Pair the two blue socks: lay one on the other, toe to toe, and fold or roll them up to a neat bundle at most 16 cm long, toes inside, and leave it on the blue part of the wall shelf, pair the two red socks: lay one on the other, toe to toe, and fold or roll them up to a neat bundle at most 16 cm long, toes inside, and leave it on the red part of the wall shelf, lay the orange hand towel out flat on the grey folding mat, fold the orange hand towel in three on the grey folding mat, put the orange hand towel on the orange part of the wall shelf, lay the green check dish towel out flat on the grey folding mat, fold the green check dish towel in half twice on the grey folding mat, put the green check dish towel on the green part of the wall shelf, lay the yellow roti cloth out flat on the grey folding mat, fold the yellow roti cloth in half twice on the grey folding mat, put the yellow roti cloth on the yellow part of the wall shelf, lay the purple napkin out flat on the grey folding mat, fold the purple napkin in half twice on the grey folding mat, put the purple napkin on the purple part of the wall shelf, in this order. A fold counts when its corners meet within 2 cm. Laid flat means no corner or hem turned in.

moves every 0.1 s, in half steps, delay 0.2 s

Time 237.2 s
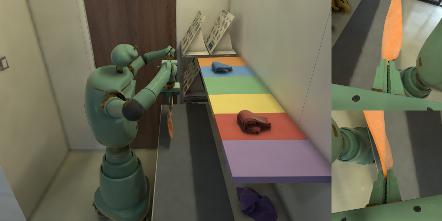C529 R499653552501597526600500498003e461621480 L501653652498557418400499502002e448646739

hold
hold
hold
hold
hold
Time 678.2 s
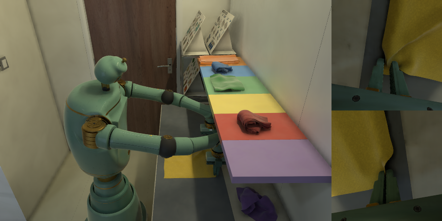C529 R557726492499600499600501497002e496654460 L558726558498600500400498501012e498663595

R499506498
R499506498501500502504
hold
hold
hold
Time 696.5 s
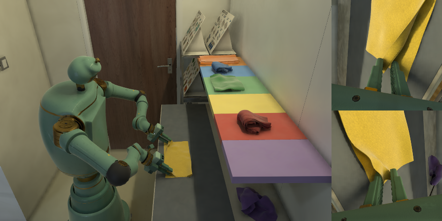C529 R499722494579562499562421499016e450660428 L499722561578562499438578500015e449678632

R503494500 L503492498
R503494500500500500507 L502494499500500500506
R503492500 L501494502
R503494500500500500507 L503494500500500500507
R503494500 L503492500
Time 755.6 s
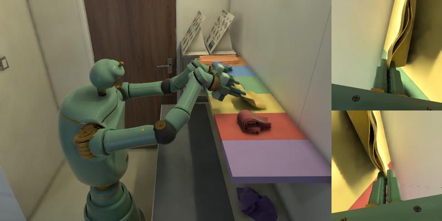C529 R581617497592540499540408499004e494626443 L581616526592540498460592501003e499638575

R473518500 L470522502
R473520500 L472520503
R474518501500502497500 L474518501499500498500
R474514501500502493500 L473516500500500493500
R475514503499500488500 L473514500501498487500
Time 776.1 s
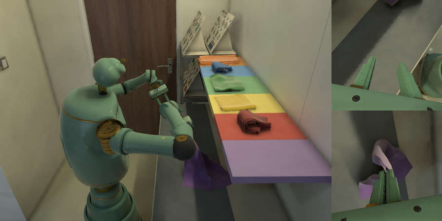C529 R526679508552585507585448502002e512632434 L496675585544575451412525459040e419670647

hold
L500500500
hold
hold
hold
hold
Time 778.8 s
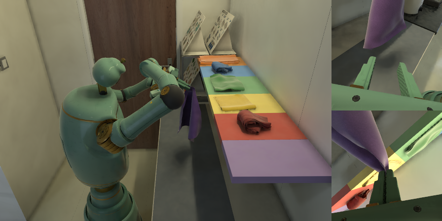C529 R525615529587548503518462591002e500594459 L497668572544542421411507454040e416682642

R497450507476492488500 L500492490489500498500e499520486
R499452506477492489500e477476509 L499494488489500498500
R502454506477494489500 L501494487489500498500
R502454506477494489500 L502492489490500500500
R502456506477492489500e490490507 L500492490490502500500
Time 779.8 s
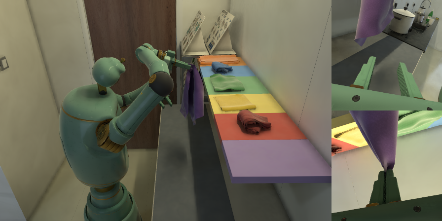C529 R526591532595531499502500600002e493586464 L497665568544525413411499455040e416690636

L499498498
hold
hold
hold
hold
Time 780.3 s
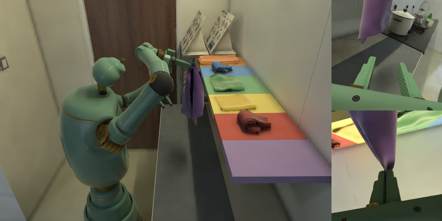C529 R526592532595530499501500600002e493586464 L497664567544524413411500455040e416690636

L499498498
hold
hold
hold
hold
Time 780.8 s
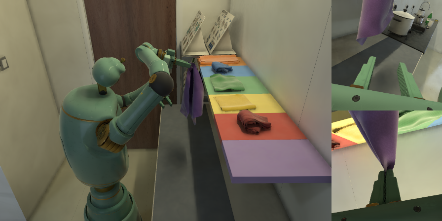C529 R526592532595530499501500600002e493586464 L497664567544524413411500455040e416690636

hold
hold
hold
hold
hold
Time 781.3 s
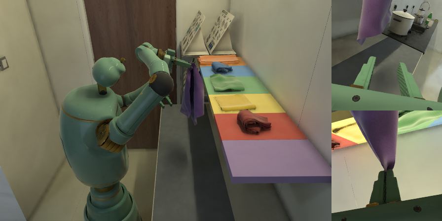C529 R526592532595530499501500600002e493586464 L497664567544524413411500455040e416690636

hold
hold
hold
hold
hold
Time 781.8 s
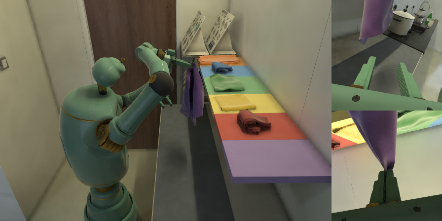C529 R526592532595530499501500600002e493586464 L497664567544524413411500455040e416690636

hold
hold
hold
hold
hold
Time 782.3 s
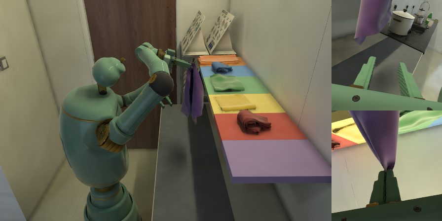C529 R526592532595530499501500600002e493586464 L497664567544524413411500455040e416690636

hold
hold
hold
hold
hold
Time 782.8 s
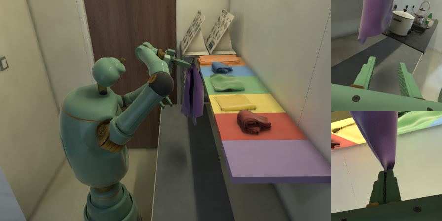C529 R526592532595530499501500600002e493586464 L497664567544524413411500455040e416690636

hold
hold
hold
hold
hold
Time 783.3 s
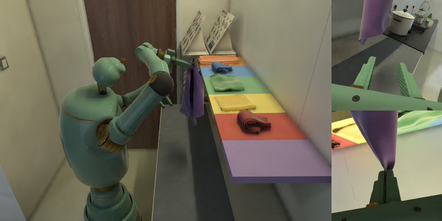C529 R526592532595530499501500600002e493586464 L497664567544524413411500455040e416690636

hold
hold
hold
hold
hold
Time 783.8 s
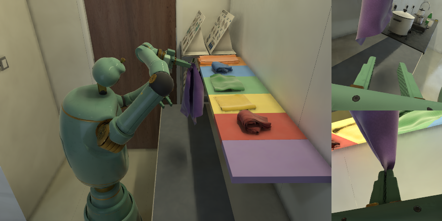C529 R526592532595530499501500600002e493586464 L497664567544524413411500455040e416690636

hold
hold
hold
hold
hold
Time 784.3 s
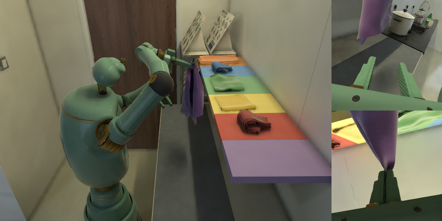C529 R526592532595530499501500600002e493586464 L497664567544524413411500455040e416690636

hold
hold
R501500494500508500500 L500498493500498500500
R502500489501514502500 L499496486500496500500
R502498486501516502500 L501496484500494500500
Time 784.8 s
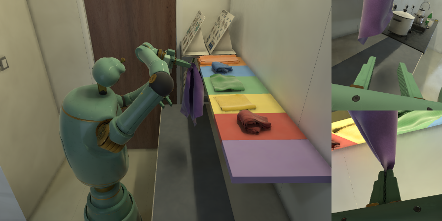C529 R526592532595530498502500600002e492585465 L497664567544524413411500455040e416690636

R503498483501518502500 L503496483500492500500
R504500482501520502500 L502494482500492500500
R503498483500522503500 L502494482500492500500
R503498483500522503500 L500496480500490500500
R503498483501522502500 L500496480500490500500
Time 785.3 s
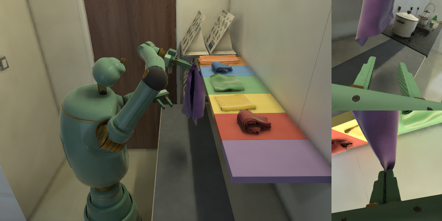C529 R528592528593532481520499598002e485580468 L498663562549524416414499449040e417691635

R503500480501522502500 L501494477500492500500
R503500480501522502500 L500494476500492500500
R503500483502522503500 L501494477500490500500
R501500484501522504500 L503492480500490500504
R500498483500520503500 L503492480500492500500
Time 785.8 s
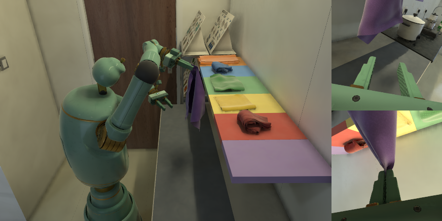C529 R529592523586534462541499591002e478576472 L499662556557524421419499441040e420692633

R500498483501518502500 L500494483500494500500
R501500484501518502500 L498496484500494500500
R502500489500516500500 L498496487500494500500
R501498494500508500500 L500498493500496500500
hold
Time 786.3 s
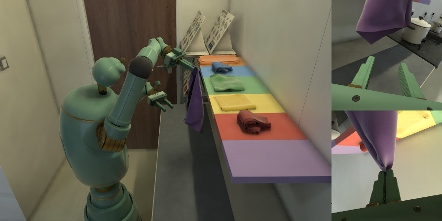C529 R529592519577537447557500582002e473574478 L499661552562524425423499436044e424693631

hold
hold
hold
hold
hold
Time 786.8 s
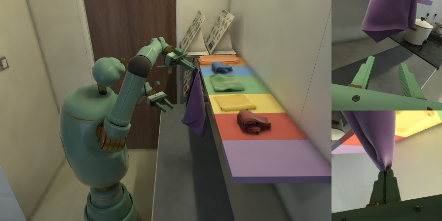C529 R530592518575537446558500581002e472574478 L499661551563524426424499435044e424693631

hold
hold
hold
hold
hold
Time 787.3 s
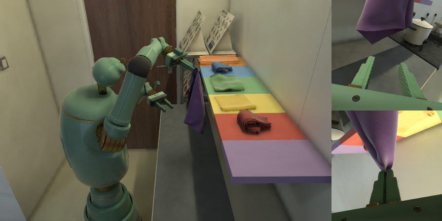C529 R530592519576537446558500581002e472574478 L499661551563524426424499435044e424693631

hold
hold
hold
hold
hold
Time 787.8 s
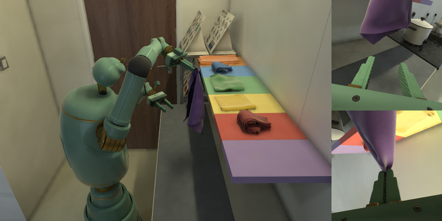C529 R530592519576537446558500581002e472574478 L499661551563524426424499435044e424693631

hold
hold
hold
hold
hold
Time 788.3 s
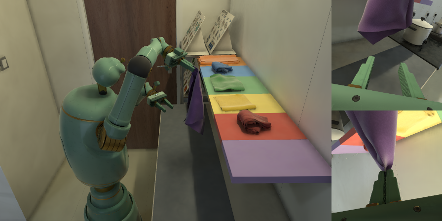C529 R530592519576537446558500581002e472574478 L499661551563524426424499435044e424693631

hold
hold
hold
hold
hold
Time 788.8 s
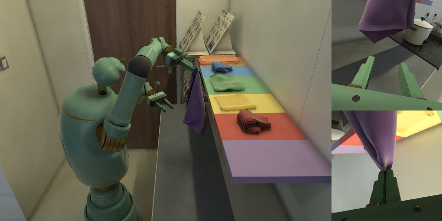C529 R530592519576537446558500581002e472574478 L499661551563524426424499435044e424693631

hold
hold
hold
hold
hold
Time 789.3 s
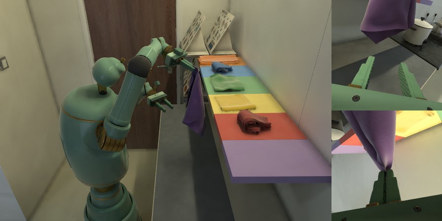C529 R530592519576537446558500581002e472574478 L499661551563524426424499435044e424693631

hold
hold
hold
hold
hold
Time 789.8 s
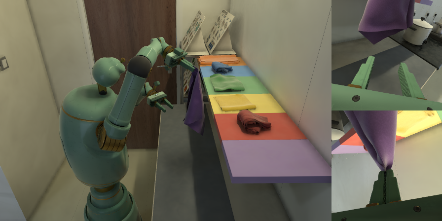C529 R530592519576537446558500581002e472574478 L499661551563524426424499435044e424693631

hold
hold
hold
hold
hold
